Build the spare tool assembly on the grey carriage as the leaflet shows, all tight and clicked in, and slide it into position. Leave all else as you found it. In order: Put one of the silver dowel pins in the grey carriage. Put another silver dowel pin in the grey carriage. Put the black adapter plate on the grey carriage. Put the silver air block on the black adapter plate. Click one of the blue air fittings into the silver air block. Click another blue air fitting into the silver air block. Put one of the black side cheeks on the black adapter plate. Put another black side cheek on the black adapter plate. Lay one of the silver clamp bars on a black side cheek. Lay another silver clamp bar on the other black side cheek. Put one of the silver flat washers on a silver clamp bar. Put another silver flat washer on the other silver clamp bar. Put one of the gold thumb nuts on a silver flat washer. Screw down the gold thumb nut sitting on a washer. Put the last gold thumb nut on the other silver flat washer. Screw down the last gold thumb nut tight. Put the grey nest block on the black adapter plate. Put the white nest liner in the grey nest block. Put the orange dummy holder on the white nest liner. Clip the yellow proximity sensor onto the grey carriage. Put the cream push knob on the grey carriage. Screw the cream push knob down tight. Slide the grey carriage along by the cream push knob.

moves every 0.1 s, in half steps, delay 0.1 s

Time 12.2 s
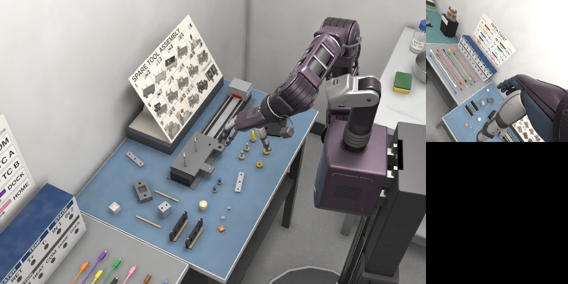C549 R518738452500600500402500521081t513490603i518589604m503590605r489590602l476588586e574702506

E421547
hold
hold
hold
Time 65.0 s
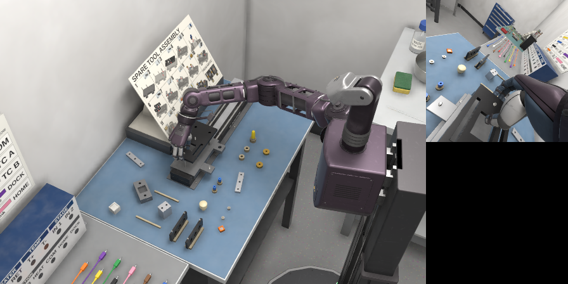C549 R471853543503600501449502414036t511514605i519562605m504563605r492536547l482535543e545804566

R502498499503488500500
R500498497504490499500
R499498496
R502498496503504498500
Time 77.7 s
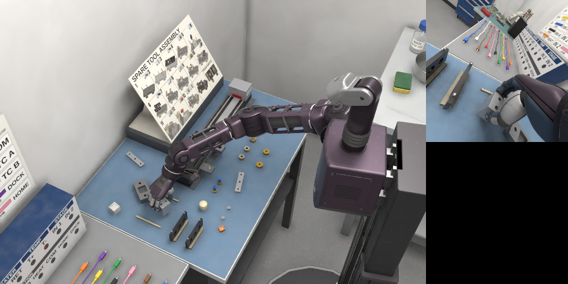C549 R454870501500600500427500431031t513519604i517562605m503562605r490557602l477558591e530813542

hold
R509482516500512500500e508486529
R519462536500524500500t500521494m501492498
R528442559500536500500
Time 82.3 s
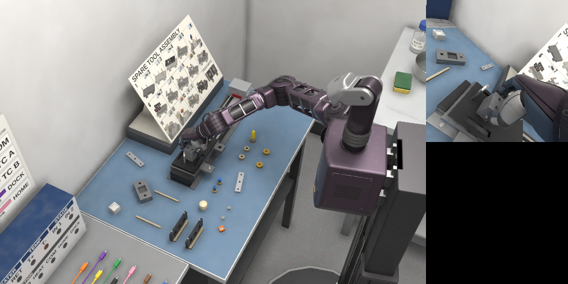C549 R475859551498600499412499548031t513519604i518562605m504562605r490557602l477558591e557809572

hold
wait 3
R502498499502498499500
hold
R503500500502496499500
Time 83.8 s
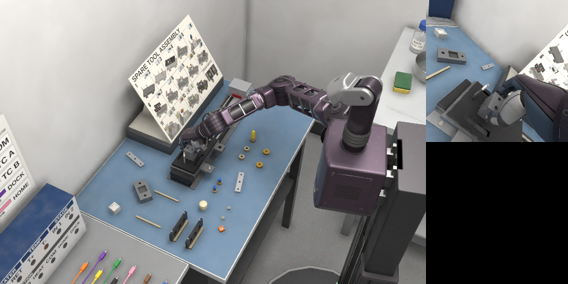C549 R475860551499600500411499547030t513519604i518562605m504562605r490557602l477558591e557809572

R502498499t500521494i500486496
hold
hold
hold
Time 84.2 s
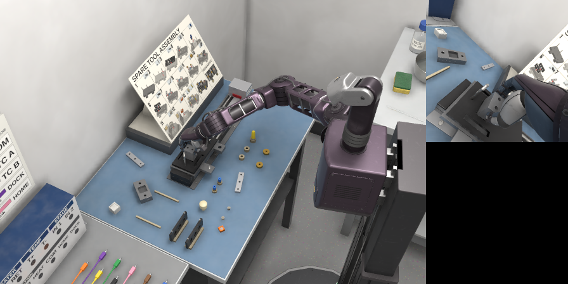C549 R475860551499600500412499547030t512518604i518561605m504562605r490557602l477558591e557809572

hold
hold
R502496499
R502494499
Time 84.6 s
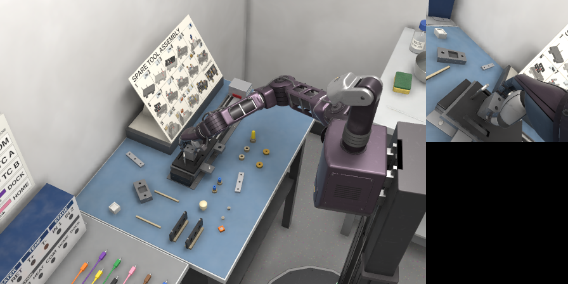C549 R475860551499600500412499547030t512518604i518561605m504562605r490557602l477558591e557809572

hold
R500494497t503521494
hold
hold
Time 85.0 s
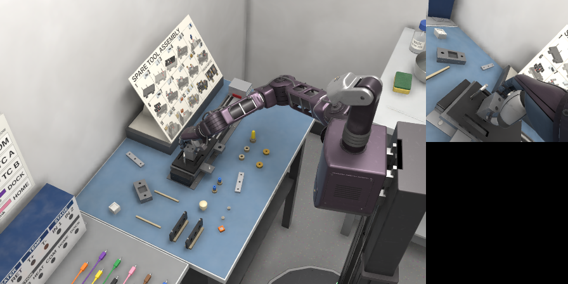C549 R475859551499600500412499547031t512518604i518561605m504562605r490557602l477558591e557808572

hold
hold
R500500497500504500500
R500500497500506500500
R502502499
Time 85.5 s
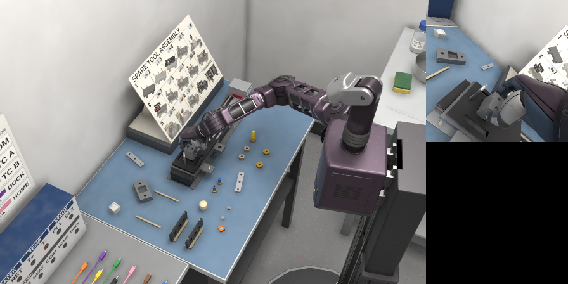C549 R475859551499600500412499548031t513518604i518561605m504562605r490557602l477558591e556809572

R502502499500502500500
hold
R500500497
R502500496
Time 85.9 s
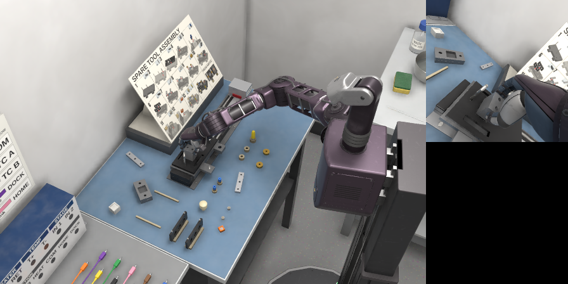C549 R475860551499600500413499549031t513518604i518561605m504562605r490557602l477558591e556809572

hold
R503502498
R502506499
R502508499
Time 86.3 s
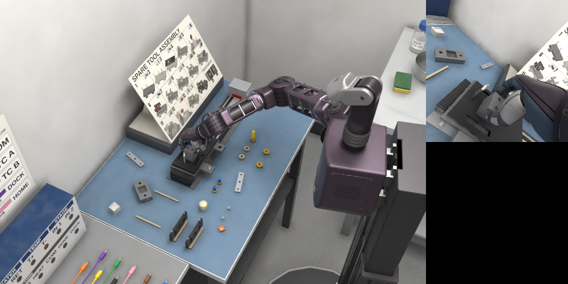C549 R475861551499600500413499549031t513518604i518561605m504562605r490557602l477558591e556809572

R500506497
R500504497
R500502497
hold
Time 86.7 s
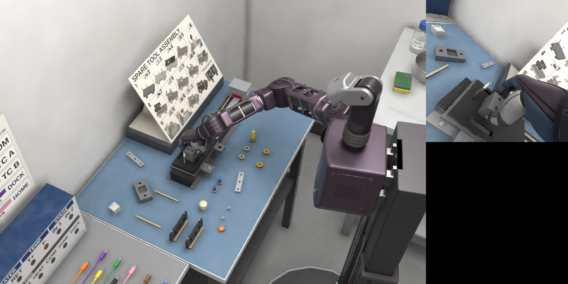C549 R475862551499600500413499549031t513518604i518561605m504562605r490557602l477558591e556810571

hold
R502500499t501511498i499493499m500496499
Rt500499500i500499500m500499500
Rt500498500i500502500m500502500r500502500l500502500
Rt500496500i500504500m500504500r500505500l500505500
Rt500493500i500507500m500507500r500511500l500510500
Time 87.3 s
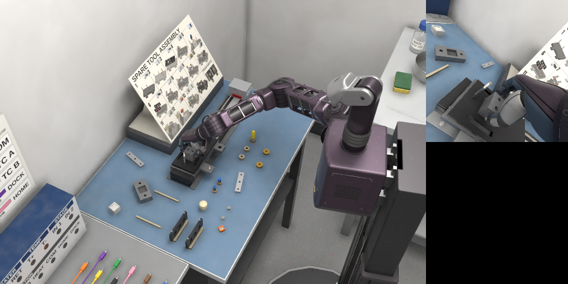C549 R475862551499600500413499549037t513515604i518564605m504565605r490560602l477561592e556810571

Rm500505500r500510500
Rt500496500i500502500m500502500l500506500
Rt500499500l500504500
hold
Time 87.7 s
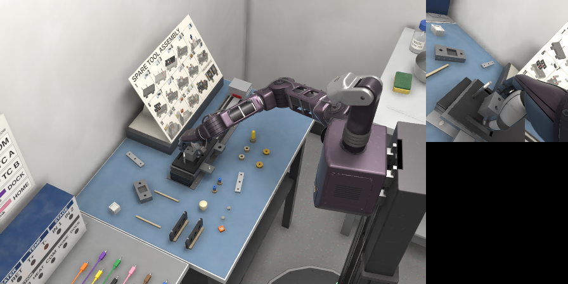C549 R475862551499600500413499549045t513510604i518568605m504568605r490568602l477570592e556810571

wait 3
R500494497
R500488497
R502476499
R503462498
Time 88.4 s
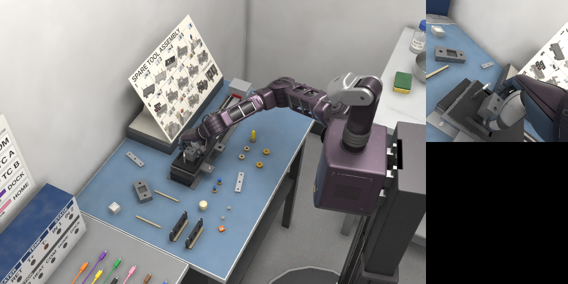C549 R475860551499600500413499549045t513510604i518568605m504568605r490568602l477570592e556809572

R503462498
R500478497
hold
R500498497
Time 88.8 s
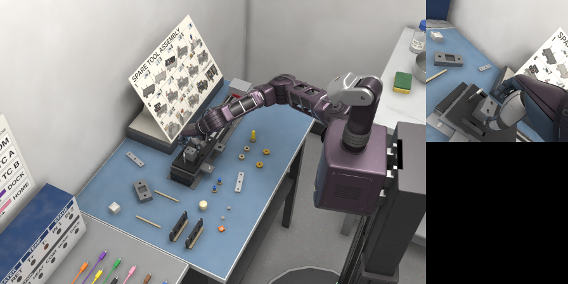C549 R475855551499600500413499549045t513510604i518568605m504568605r490568602l477570592e556807572

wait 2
Ri499501500m500499500
Rt500496501i498506501m500492498r500495499l500499500
Rt500488501i497514501m500475483r500480490l502486499
Rt500483500i496518499m501471466r501467471l505467486
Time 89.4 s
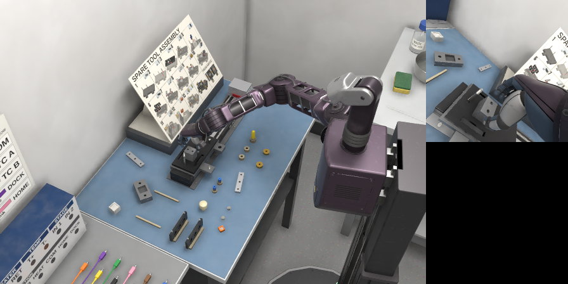C549 R475855551499600500413499549047t513508605i517572606m504563604r490565602l477569592e556807572

Rt500484498i496514497m502480466r502472459l505464468
Ri498507498m501492477r502486467l503479463
Rm500499490r501497484l500495473
Rm500499495r500500496l500501490
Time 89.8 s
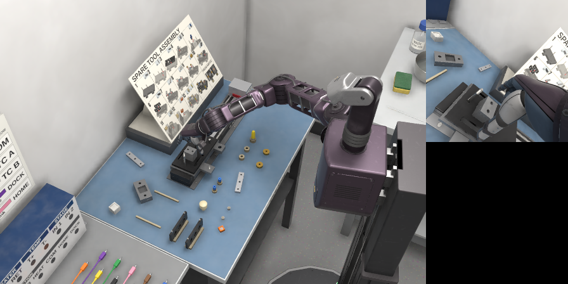C549 R475855551499600500413499549059t512490604i513588604m505537567r492533560l482532558e556807572

Rm500500497r500501496l501500496
R502488496500494500500t500511501i499489501l501500498
R504466492500482500500m500500499
R515450479501468502500t500514501i500486501
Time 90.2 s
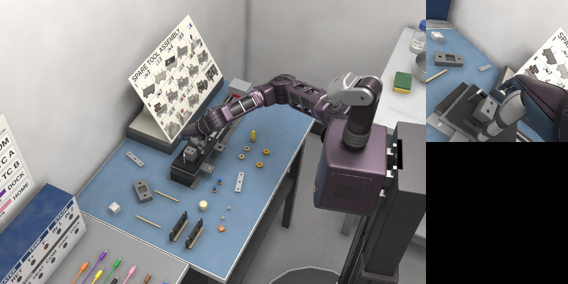C549 R476854551499600500412499547052t513495604i512582605m505537563r492534556l482533551e557806573

R533450461501456502500t500512500i500488500
R550470439501448502500t500512500i500488500
R562504422501442502500t500512500i500489500e537490520
R564536418500438503500t500510500i500488500
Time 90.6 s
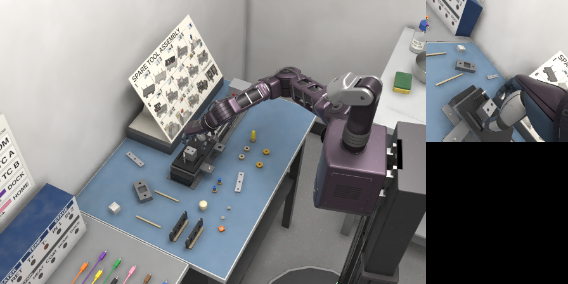C549 R484847540497600501401497512027t513512605i512566605m505537563r492534555l482533550e563803578

R561556424498438501500t500509500i500492500
R550568439498442501500t500508500i500494500
R538574450498448501500t500501499i500495499
R525574467498454501500t501509498i502487497m500500498r500500498l500500498
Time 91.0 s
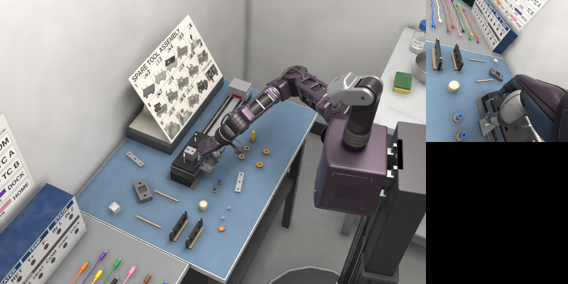C549 R493858529496600500403496476014t513521605i513558605m505537563r492534555l482533550e568806578

R516568478498460501500t500504499i500496499m500500499r499500500l500500499
R509558489498466501500t501512497i501491497m500500498r500500498l500500499
R505548494498474501500t500500501i500502501m500500501r500500501l500500501
R502532496500482500500t499496502i499506502
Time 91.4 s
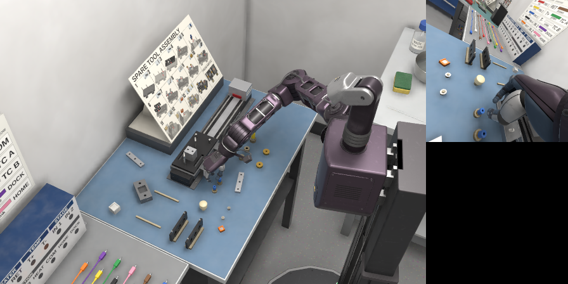C549 R496872525496600497414495450000t513529603i514548603m505537561r492534554l482533549e568808577

Rt499494502
hold
R502500499
hold
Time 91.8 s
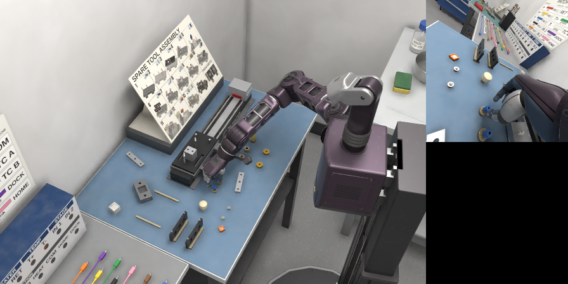C549 R496874525496600497415495447010t512523605i513555605m505537562r492534555l482533550e567808577

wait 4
R499500496
hold
hold
hold
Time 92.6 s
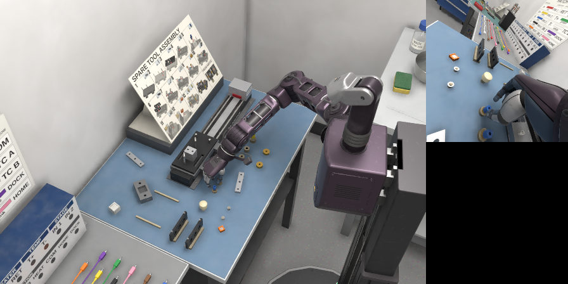C549 R496874525496600497415495447010t512523605i513555605m505537562r492534555l482533550e567809577

R502510499
R502522499
R500524497
R499516498
R499510498
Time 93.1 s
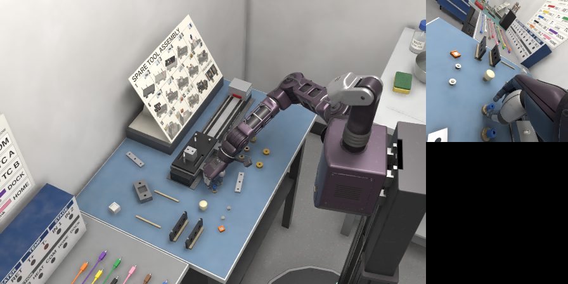C549 R496878525496600497415495447010t512523605i513555605m505537562r492534555l482533550e567810576

R502508499
hold
hold
hold
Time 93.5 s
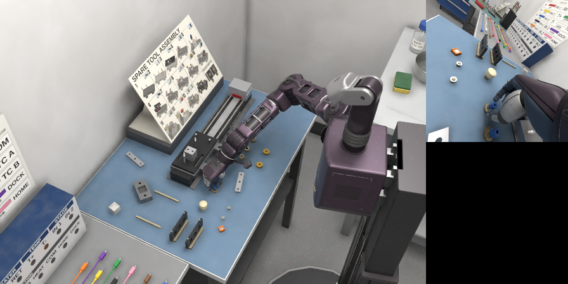C549 R496879525496600497415495447010t512523605i513555605m505537562r492534555l482533550e567811576

Rt500506500i500494500
hold
Ri501494500
Rt500505500i501494500
Rt500502499i500497499
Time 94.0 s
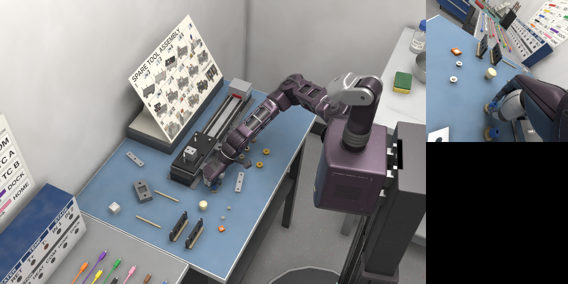C549 R496879525496600497415495447002t512528605i513550606m505537562r492534555l482533550e567811576

Rt501506498i501493498m500500499r500500499l500500499
R500498497t501507497i501494497m500500497r500500497l500500498
R500494497t501508498i501493498
R500488497m500500497l501500498
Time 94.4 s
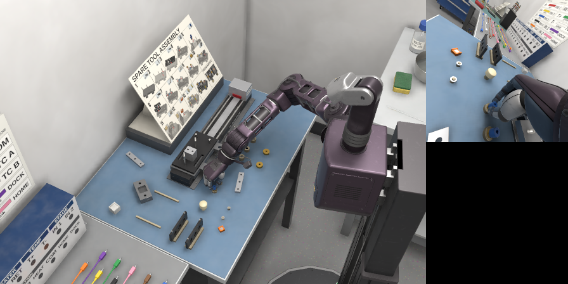C549 R496879525496600497415495447001t513529604i513548605m505537561r492534554l482533549e567811576

R500482497m500500497r500500498l501501498
R500478497r500500498
R500476497
R500480500m500500498r500501498l500500498
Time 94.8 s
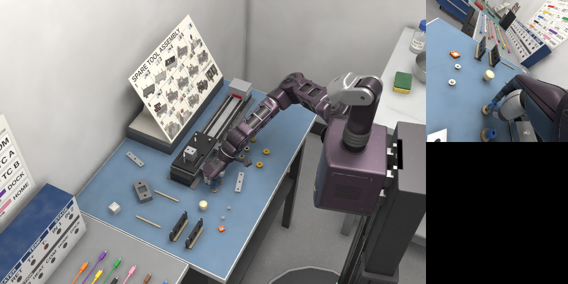C549 R496875525496600497415495447001t513529605i513549606m505537557r492534551l482534546e567809577

hold
hold
hold
R491486509500492500500
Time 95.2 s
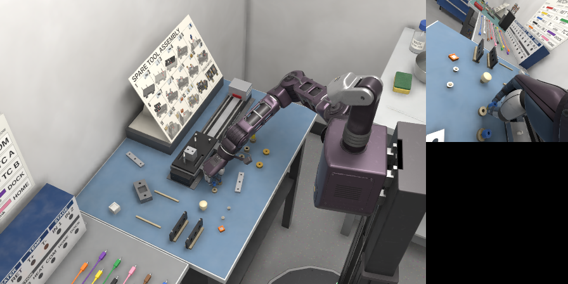C549 R496873525496600497415495447001t513529605i513549606m505537556r492535550l482534545e567808577

R480470524500484500500e484458512
R469452540500476500500e481444514
R462442550500470500500
R458436555500466500500
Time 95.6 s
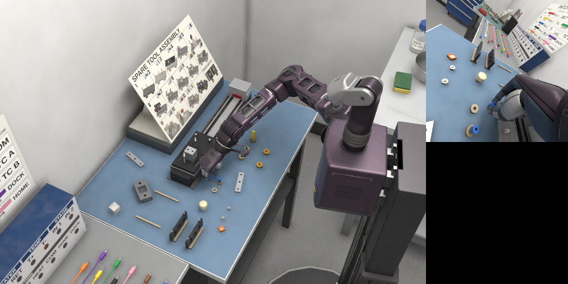C549 R492867531496600497422495437001t513529605i513549606m505537556r492535550l482534545e564800579

R456432555498466501500
R456436552498466501500
R461444548498468501500
R466456545500474500500
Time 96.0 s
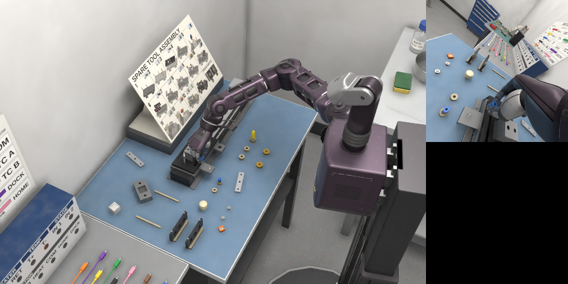C549 R483854542497600495439494421001t513529605i513549606m505537556r492535550l482534545e558796578

R469470540500478500500
R477494527500482500500
R486514515500484500500
R495516506
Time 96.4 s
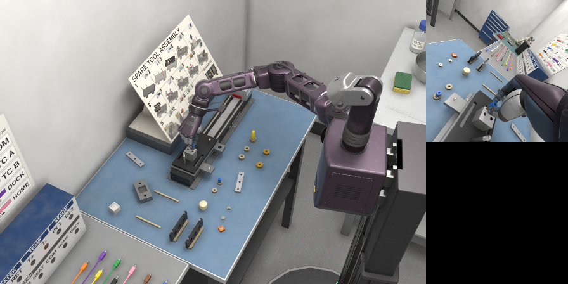C549 R477850549497600494451493413001t513529605i513549606m505537556r492535550l482534545e552797574

hold
hold
hold
hold
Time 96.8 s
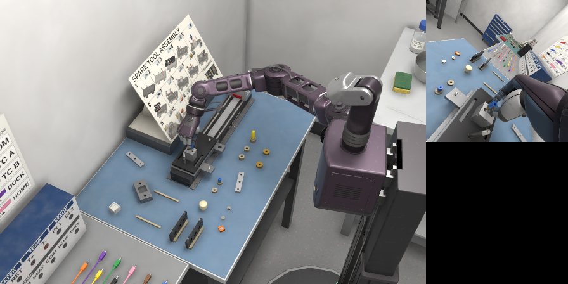C549 R477852550498600494454494412001t513529605i513549606m505537556r492535550l482534545e551797573

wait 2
R502500499
R502504499498500501500
R503506498
R502506496
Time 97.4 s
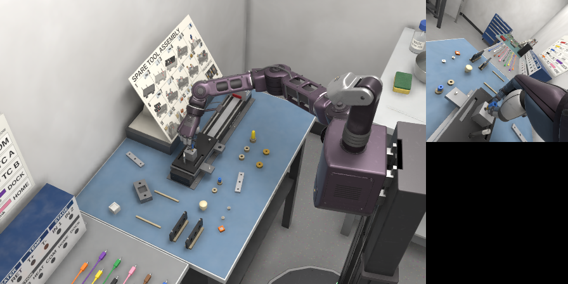C549 R477853550497600494454493412001t513529605i513549606m505537556r492535550l482534545e551798573

hold
R500504497
R502504499
R502506499
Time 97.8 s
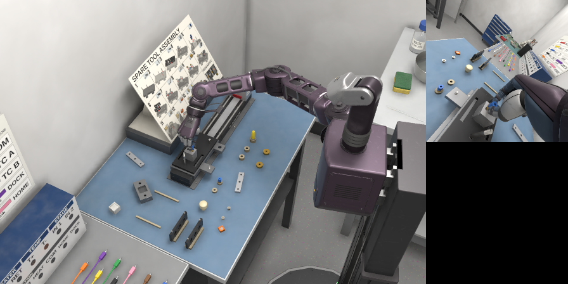C549 R477854550497600493454493412001t513529605i513549606m505537556r492535550l482534545e551799573

R502506499
R502506496
hold
hold
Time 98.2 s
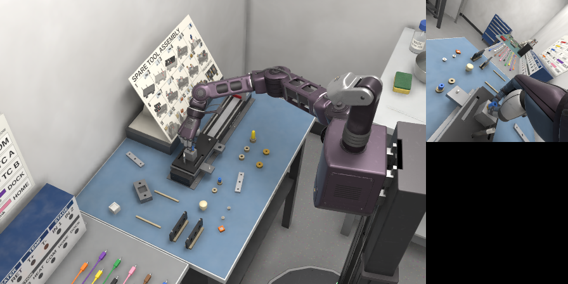C549 R477855550497600493454493412001t513529605i513548606m505537556r492535550l482534545e551799573

R502500499
hold
hold
Rt500503499i500496499
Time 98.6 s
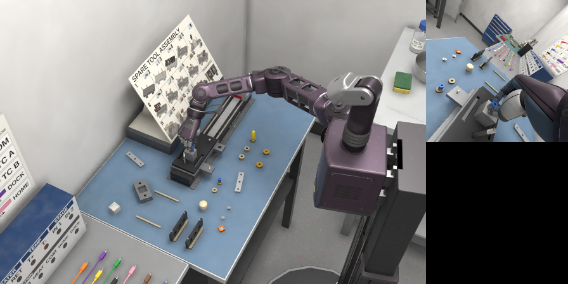C549 R477855550497600493454493412002t513528605i513549606m505537556r492535550l482534545e551799573

Rt500499500i500499500
Rt500498500i500502500
Rt500496500i499504500
Rt500496500i499505500
Rt500497500i499505500
Rt500499500i500502500m500500502r500499502l500500502
Rt500501500m500501503r500498503l500500503
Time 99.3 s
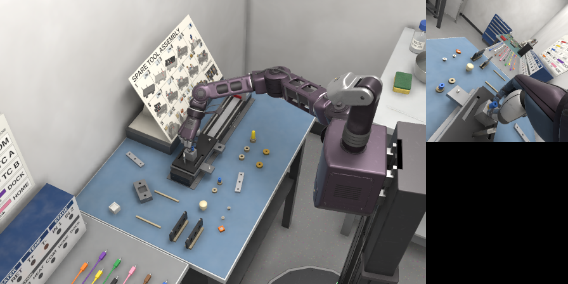C549 R477855550497600493454493412009t512524605i513554606m505537556r492535550l482534545e551799573

Ri500500499m500501503l500499502
Rm500501503r500500502l500500501
Rm500500502r500500502l500500501
hold
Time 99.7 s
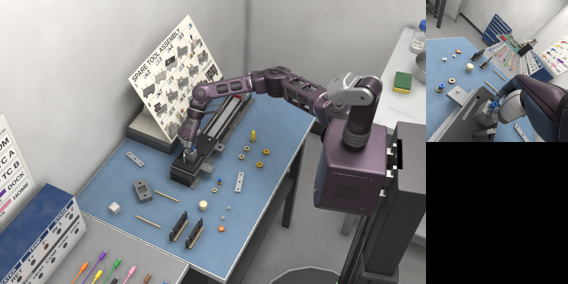C549 R477855550497600493454493412008t512525605i513554605m505538560r492533553l482533547e551799573

R500490497i500499500m500500501r500500502l500500501
R500478497m500500501l500500501
R502474499l500500501
R503484498l500500502
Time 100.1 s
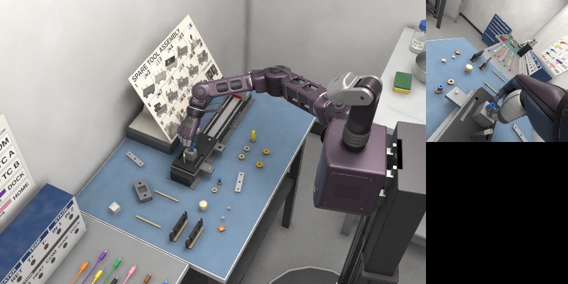C549 R477852550497600494454493412008t512525605i513554605m505538561r492533555l482533549e551798573

Rm500499501
hold
R500498497
Rm500500501
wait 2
R499496496508500497500t500506500i500496500
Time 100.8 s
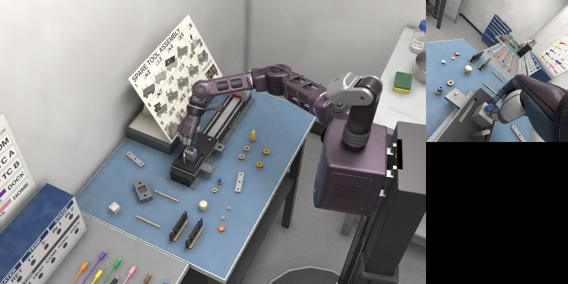C549 R477852550497600493454493412007t512525605i513553605m505537562r492533555l482533550e551798573

R499494491514500495500
R499496491512500496500t500506500i500496500
Rt500506500i500496500
R502500499t500505500i500496500
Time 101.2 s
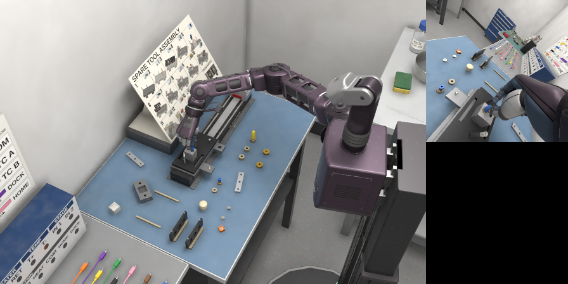C549 R477851549500600500453500411000t512533605i513548605m505537563r492533555l482533550e550796573

R502502499t500505500i501495500
R502506499i501495500
R502508499t500503499i500497500
R502512499t501508497i501493497m500500499r500501500l501500499
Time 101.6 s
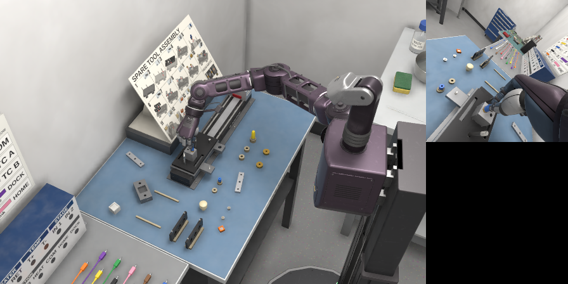C549 R477852550499600500453500412000t513535605i514545606m505537563r492533555l482533550e550796573

R500516497t501509497i502491497m500500497r500501498l501500498
R500520497t501512496i502489496r500500497
R500524497t501510497i501492497m500500497l500500498
R500526497t500502499i499501500r500500498
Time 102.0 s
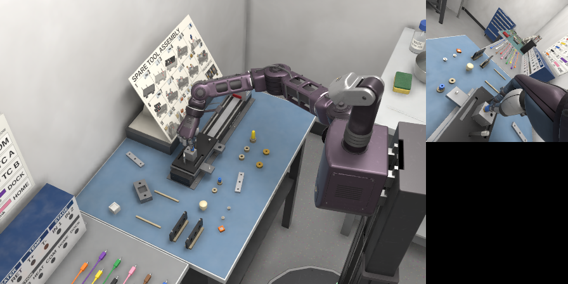C549 R477852550499600500453500412000t512535605i515542605m505537560r492534553l482533548e550797573

R499528498t500501499m500500501r500501501l500499500
R499528498r500500502l500500501
Rt501511496i502492497r500500501
R499520498t501515494i502487494m500500498r499500498l500501498
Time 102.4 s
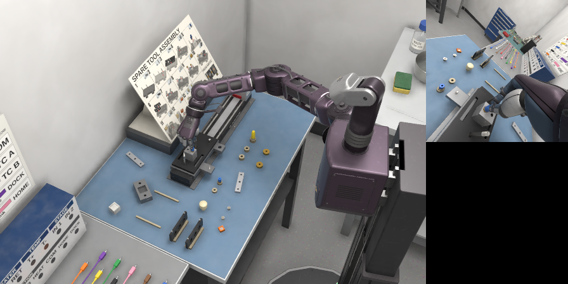C549 R477852550499600500453500412000t512534604i514542605m505537560r492534554l482533549e550797573

R499510498t501509497i502494498
R499496498t501504499i499500500e501490504
R499484498t501504499i497501500m500499500r500500501l500500501
R500484500t500503499i498500500m500500501
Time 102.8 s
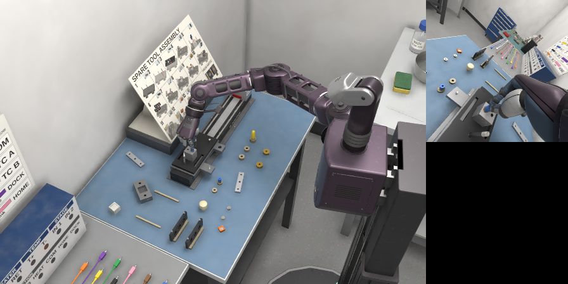C549 R477851550500600500453500411000t511534605i516542605m505537558r491534552l482534547e550795573

R503490498t500503499i499501500
Rm500500501r500500501
Rt501505498i500498499r500501500
R500498497t501503498i500500499m500500499r500500499l501500499
Rt501503499i500501500m500501500r500500499l501500500
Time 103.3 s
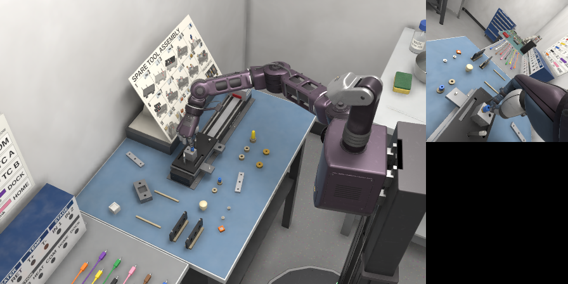C549 R477850550500600500453500412000t511533604i515541605m505537559r492534552l482534547e550795573

Ri500501500m500500501r500500501
Rt501505498i500500499m500500501r500500501
Rt501504499
hold
Rt501504499m500500499r500500499
R510504490500496500500t501503499i500501500
R529514479500486500500t501497499i499507501m500500501r500500501l500500501
R551526465498476501500t501490500i499516502m500500503
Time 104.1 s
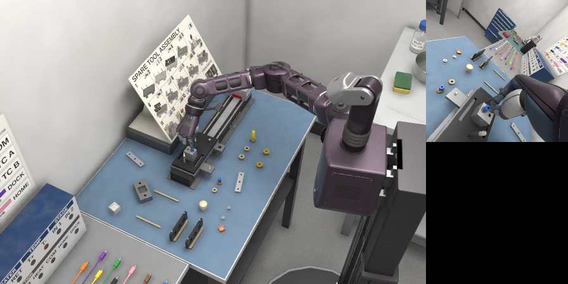C549 R478851549500600500455500411000t510533604i515541605m505537559r492534553l482534548e551795574

R572534453496466501500t501487500i499517501r500500502
R580542447496462501500t501490500i499514500r500500502l500500501
R577552446496460501500t501496500i499506498
R563558454497462500500i499502499
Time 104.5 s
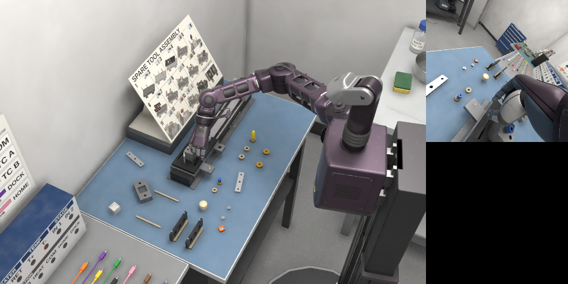C549 R492858540499600498477498403013t512521604i514557606m505537562r492534555l482534549e558800576

R547560466497466500500l500499501e501524492
R531558478497472500500t500501500i499499500
R518552487497478500500
R510538493499486498500
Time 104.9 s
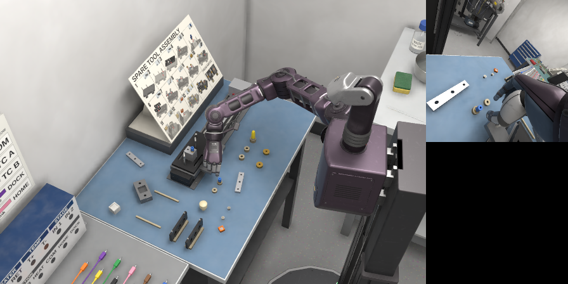C549 R500870534500600495499495400013t512522604i513557606m505537562r492534555l482533550e557805574

R504518495500494500500
R502504499500498500500
hold
Rt500501501
